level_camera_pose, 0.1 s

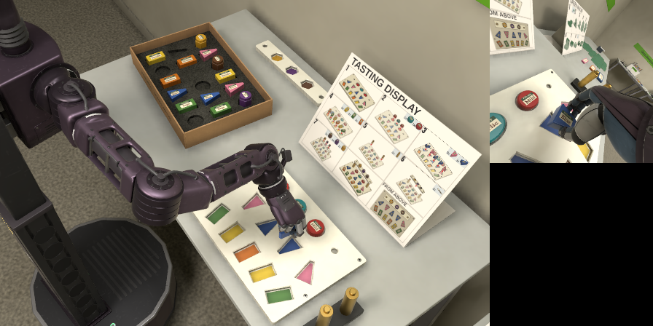R 108 1035 632, -1 100 1, 65 1 -76, 22, tips 13 22 104, 21 58 105, 6 55 104, -8 36 47, -18 35 43. Base. Camera 1119, 0 78 62, 100 0 0
R527759408499600501565501424022t500500500i500500500m500500500r500500500l500500500 B500500500

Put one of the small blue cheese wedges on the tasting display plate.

R528765405500600500557500418007t502517495i498489497m500494498
